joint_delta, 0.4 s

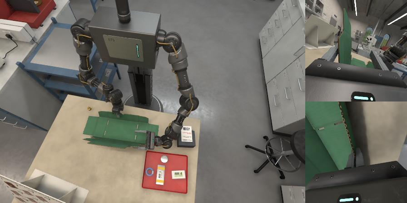R joints 12 17 -64 113 6 -93 -34, 367 -62 906, 35 1 -94, -94 -4 -35, 3. L joints 35 30 -65 58 -4 69 -127, 549 133 1037, 17 -94 30, -98 -12 15, 90. Torso joints 935. Base. Camera 755 279 2036, -44 -8 -89, -19 98 0

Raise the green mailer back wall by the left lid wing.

R497498505500501500495497 L512486515465471493554499
